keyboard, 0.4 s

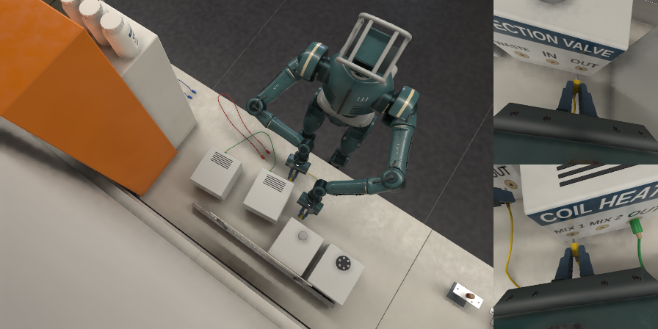R 145 1658 426, -28 82 -50, -88 -1 48, 13. L 188 1653 236, -33 82 -47, -82 0 58, 12. Base. Camera 1711, -5 96 29, 100 5 0

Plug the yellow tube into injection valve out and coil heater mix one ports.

R> x12 L> a2 f3 s2 x12
